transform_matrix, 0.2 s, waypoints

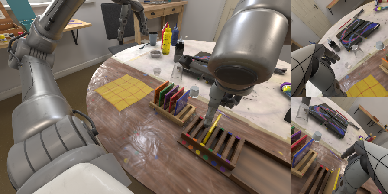R 439 130 135, 0 0 -100, 100 5 0, 74, tips 9 -10 133, 17 112 134, 7 47 80, -11 43 71. L 444 507 263, 0 0 -100, -100 0 0, 104, tips 9 10 133, 25 -112 135, 7 -113 135, -11 -113 131. Base. Head 48 40. Camera 110 65 414, 51 56 -65, 74 -67 0
right matrix: -0.048 0.999 0.000 0.439 0.999 0.048 0.001 0.130 0.001 0.000 -1.000 0.135; gripper: 0.074; thumb: 0.009 -0.010 0.133; index: 0.017 0.112 0.134; middle: 0.007 0.047 0.080; ring: -0.011 0.043 0.071
left matrix: 0.000 -1.000 -0.002 0.444 -1.000 0.000 -0.001 0.507 0.001 0.002 -1.000 0.263; gripper: 0.104; thumb: 0.009 0.010 0.133; index: 0.025 -0.112 0.135; middle: 0.007 -0.113 0.135; ring: -0.011 -0.113 0.131
base: 0.000 0.000 0.000
head: 0.839 0.706

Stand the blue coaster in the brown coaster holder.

right matrix: -0.048 0.999 0.001 0.445 0.999 0.048 0.001 0.154 0.001 0.001 -1.000 0.138; thumb: 0.008 -0.010 0.132; ring: -0.011 0.044 0.071
left matrix: 0.000 -1.000 -0.002 0.444 -1.000 0.000 -0.002 0.507 0.002 0.002 -1.000 0.263
